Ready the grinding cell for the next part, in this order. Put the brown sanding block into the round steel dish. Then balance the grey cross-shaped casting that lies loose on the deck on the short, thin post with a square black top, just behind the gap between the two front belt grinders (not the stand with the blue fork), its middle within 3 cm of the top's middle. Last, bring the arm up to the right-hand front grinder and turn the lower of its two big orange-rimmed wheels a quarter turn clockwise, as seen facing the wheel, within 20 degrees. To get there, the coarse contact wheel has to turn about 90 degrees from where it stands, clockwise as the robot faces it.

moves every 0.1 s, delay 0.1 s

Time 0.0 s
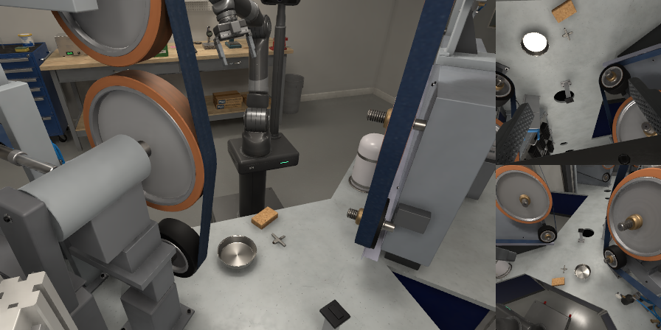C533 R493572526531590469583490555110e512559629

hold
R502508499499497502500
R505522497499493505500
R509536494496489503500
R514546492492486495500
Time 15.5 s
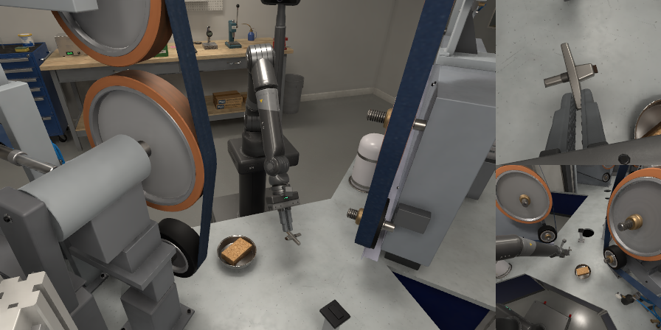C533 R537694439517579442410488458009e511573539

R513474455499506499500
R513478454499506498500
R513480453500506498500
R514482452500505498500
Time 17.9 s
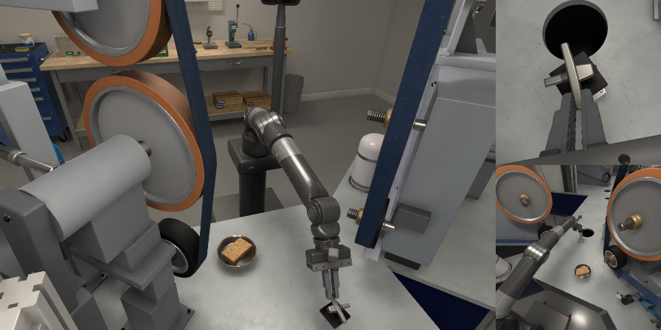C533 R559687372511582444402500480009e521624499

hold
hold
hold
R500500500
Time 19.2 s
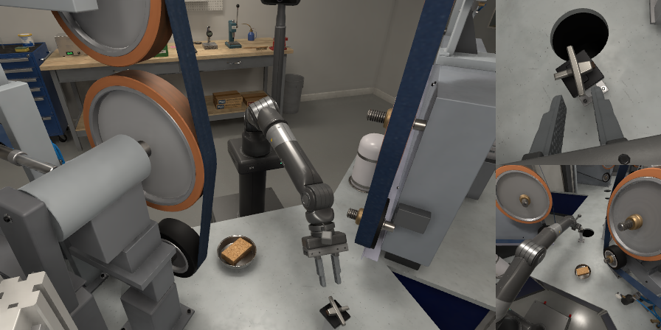C533 R557677378517577439402507481031e513609506

R474469535486505490540
R472471537487506491540
R471471536488506493532
R469471535488506494500
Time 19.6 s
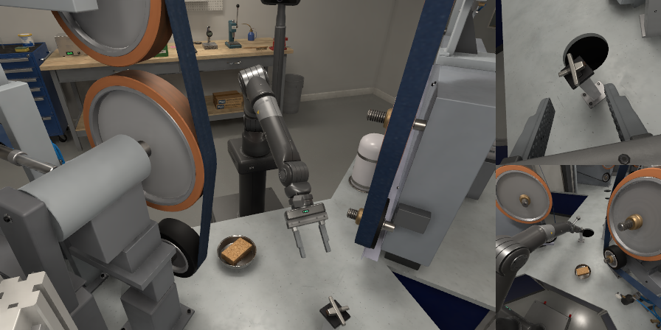C533 R546663391523561424403518485063e505586523

R467470534489507496500
R465470533490508498500
R465470531491508500500
R463470530492509501500
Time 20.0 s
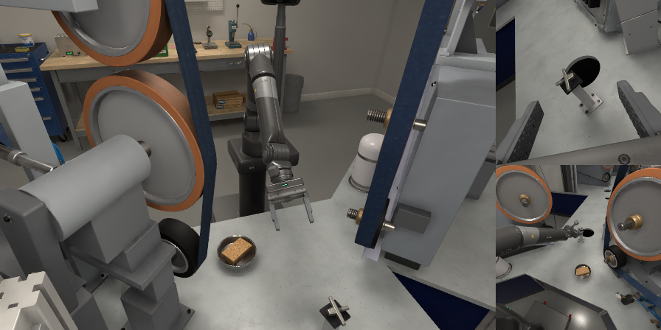C533 R532651406518546413403523491086e510571542

R462470529493509503500
R461470528494509504500
R460470526495509506500
R459470525495509508500
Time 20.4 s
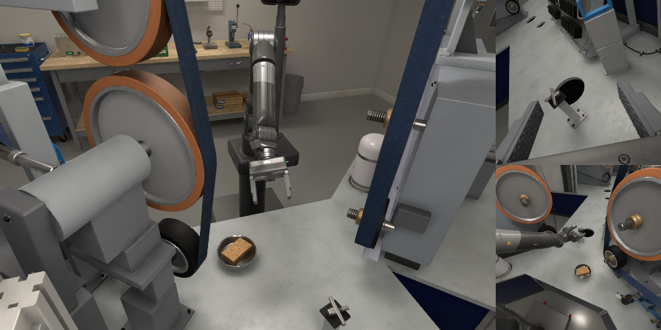C533 R516638418506536407402519501086e514563558

R458470524495509510500
R456470523496509512500
R456470522497509514500
R456470521497509515500
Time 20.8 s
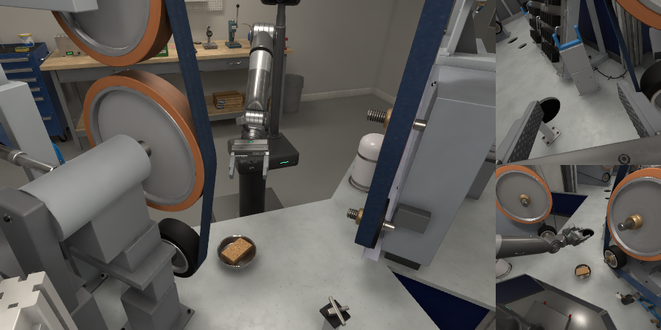C533 R498626428489529405401506513086e515558571

R456471519497508516500
R457471516498507517500
R459473514498507518500
R461474513498506518500
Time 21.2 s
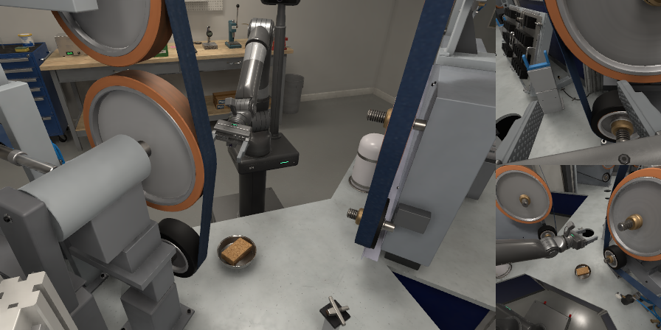C533 R482615435475522406403488523086e513556580

R463476512499505518500
R464475510499504519500
R467478508499504518500
R469480508499504517500
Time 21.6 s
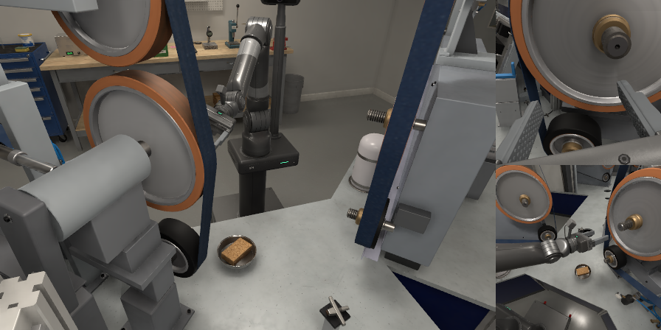C533 R464603441462510408414460531086e510556584

R476484507500502514500
R484488504500501511500
R491494502500501506500
hold
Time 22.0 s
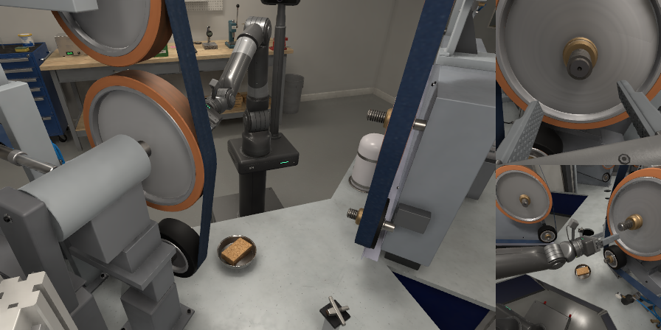C533 R454596443458502409424445534086e509556584

hold
hold
R497498490
R493497479
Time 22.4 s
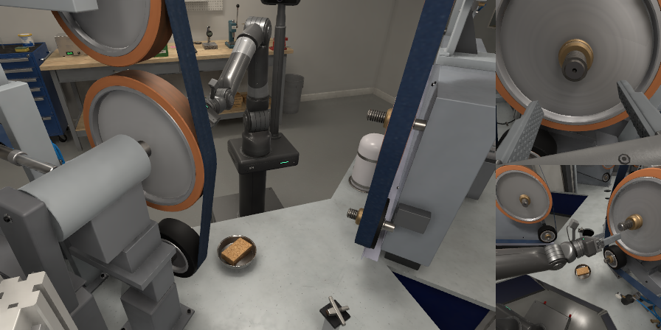C533 R453595443457500409426443535086e509556584

R489496469
R487494465
R486495464
R487496467
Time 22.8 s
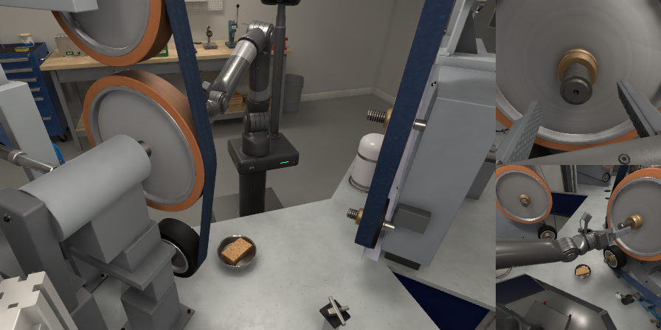C533 R449594432458500409426443535086e512558571

R488498472
R490498477
R491499481
R493499484
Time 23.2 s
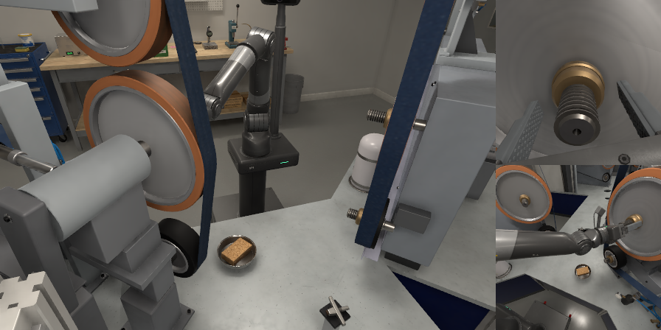C533 R444593420458500409426443535086e512562559

R495499490
hold
hold
R500500501500500500460
R500500501500500500460
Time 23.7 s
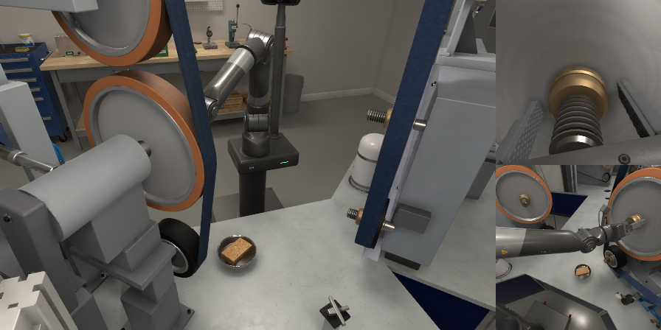C533 R442593415458500409426443535086e511564554

R500500500500500500460
hold
R500500500500500500460
R500500501500500500460
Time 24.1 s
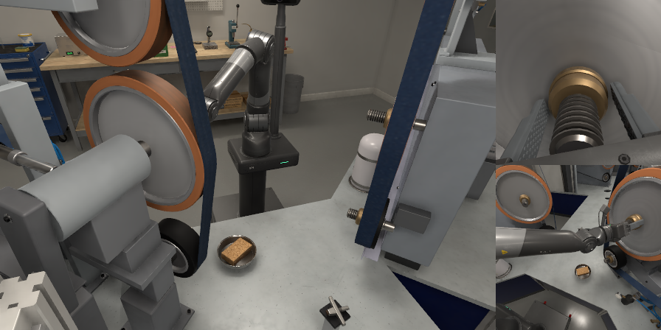C533 R442593415458500409426443535068e511564554

R500500500500500500460
R500500500500500500490
R500500500500500500490
R500500500500500500490
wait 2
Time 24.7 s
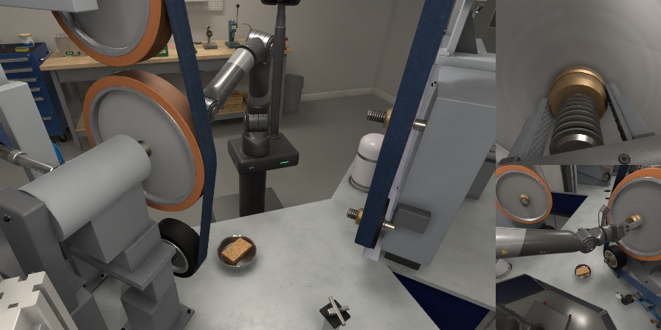C533 R442593415457500410426443535061e511564554

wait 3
R500499500499500498500
R500499500498500496500
R500499500496500491500
R500499500494500485500
R500499500491500479500
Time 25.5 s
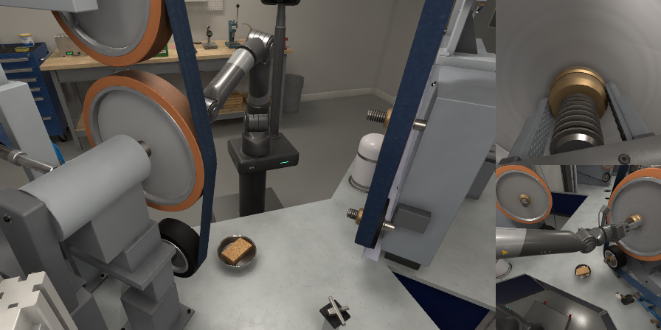C533 R442593415457499410424446536061e511564554

R500499500488500475500
R500499500487499472500
R500499500487499471500
R500499500487499472500
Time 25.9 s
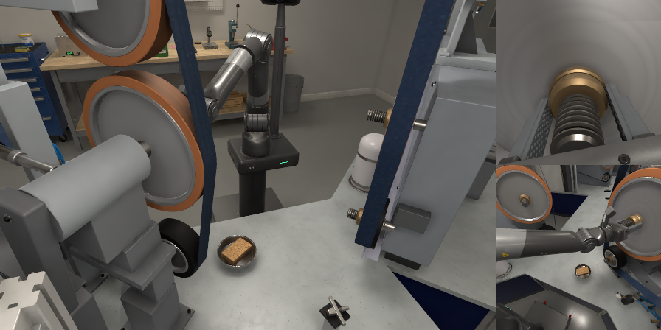C533 R442593415457500410412480542061e508564555

R500499500486500474500
R500499500486500475500
R500499500487500475500
R500499500487499475500
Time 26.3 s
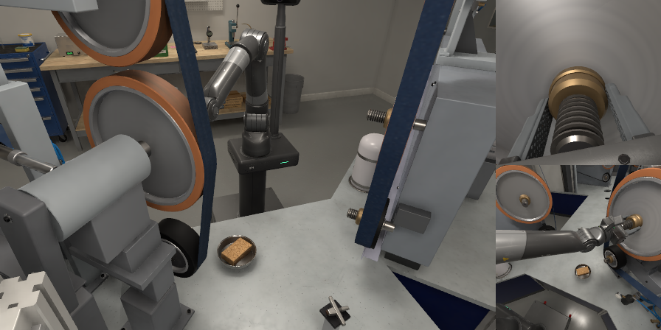C533 R442593415457501410413527542061e505563557

R500499500487500475500
R500499500487500476500
R500499500489500478500
R500499500491500483500
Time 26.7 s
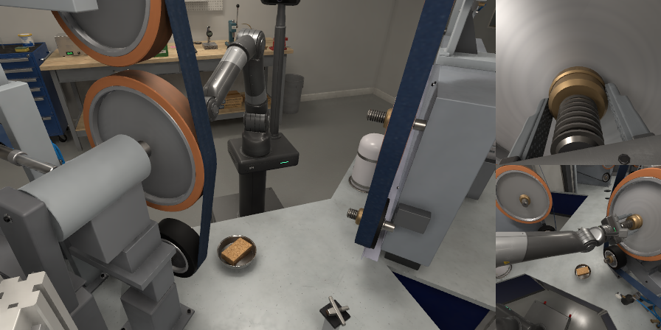C533 R442593415457501410432566532061e502563558

R500499500493500488500
R500499500496500493500
R500499500498500496500
R500499500499500499500
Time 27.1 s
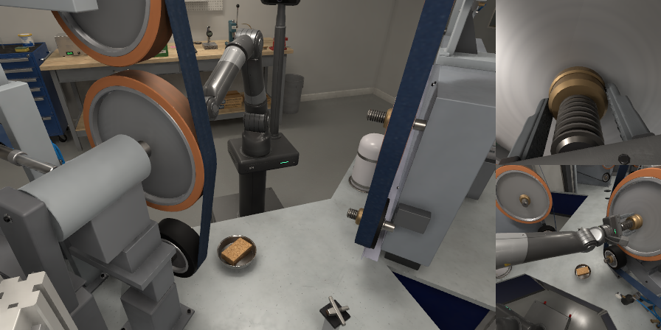C533 R442593415458501409450583524061e500563559

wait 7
R500498500499500500519
hold
hold
hold
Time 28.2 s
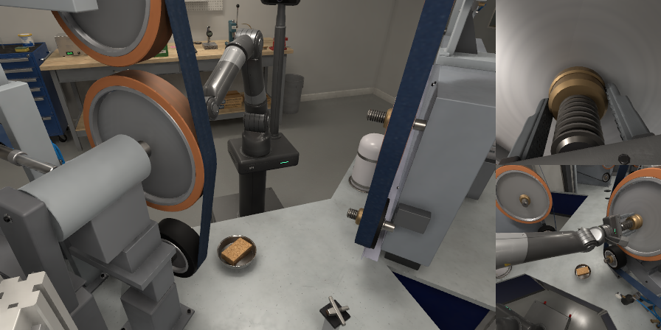C533 R442593415457501410451584524061e500563559

hold
R500501500
hold
hold
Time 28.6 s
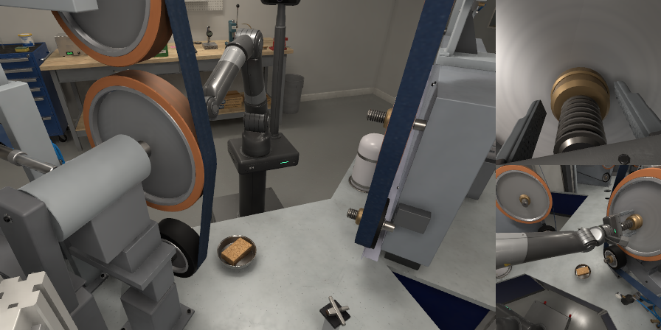C533 R442592415457500410451584523080e500563559

R503501506500500500530
R508501517
R514499529
R519499538
R521500543
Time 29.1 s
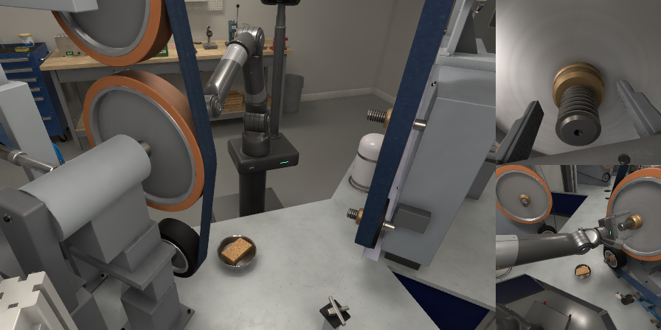C533 R445593422457500410451584523091e502560565

R522500545
R522500545
R521500544
R518500538
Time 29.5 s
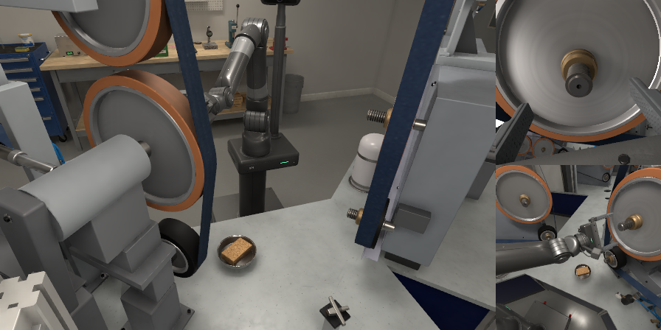C533 R454593440457500410451584523110e507556583

R515500529
R510500518
hold
hold
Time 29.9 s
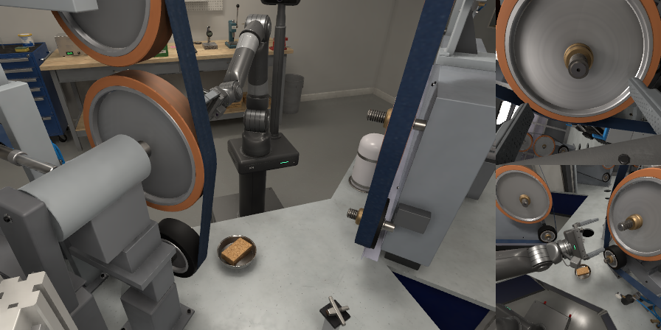C533 R460593453457500410451584523110e510555596

R500500500
hold
R500500500
hold
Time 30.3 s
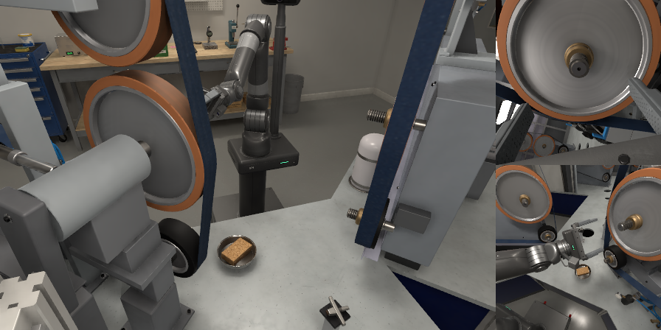C533 R460592454457500410451584523110e510555597

hold
hold
hold
hold
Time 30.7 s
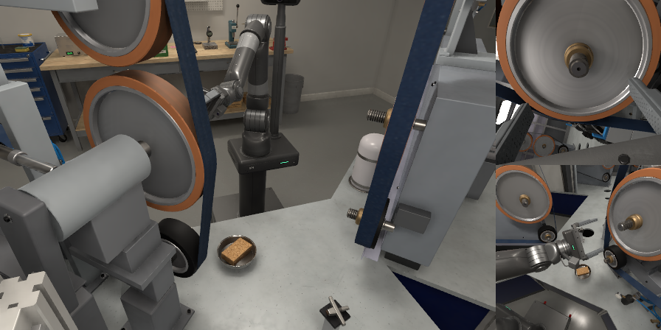C533 R460593454457500410451584523110e510555597

hold
hold
hold
hold
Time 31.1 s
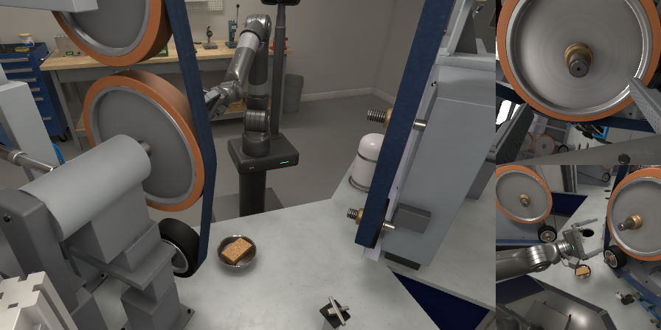C533 R460593454457500410451584523110e510555597

done
